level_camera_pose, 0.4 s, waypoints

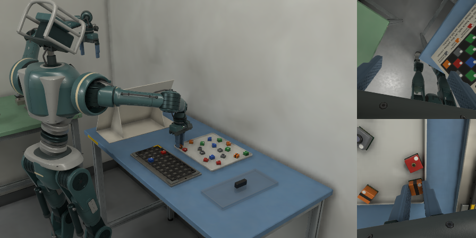R 10 884 1721, 0 100 -1, -68 0 -73, 20. L -500 502 2089, 0 100 0, 83 0 -56, 110. Base. Camera 910, 0 40 92, 100 0 0
R503721680500600499432500427020 L375626772500600500583500444110 B500500500

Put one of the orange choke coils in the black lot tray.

R502715680500600499435500424016
